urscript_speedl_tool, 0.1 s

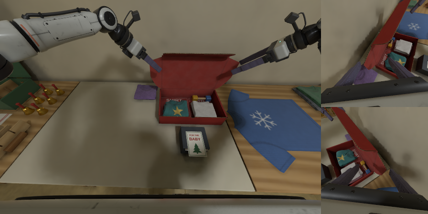R 398 283 507, -48 76 43, 67 0 74, 115. L -39 282 526, 54 76 35, 54 0 -84, 105. Base. Head 0 50. Camera 551, 0 77 64, 100 0 0

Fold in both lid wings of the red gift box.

speedl(in_tool([-0.001, -0.003, 0.026, -0.05, -0.06, -0.03]), a=5) # right
rq_move(25) # right
speedl(in_tool([0.003, -0.003, 0.023, 0.00, 0.00, 0.00]), a=5) # left
rq_move(47) # left
set_base([0.000, 0.000, 0.00])
set_head([0.00, 0.00])
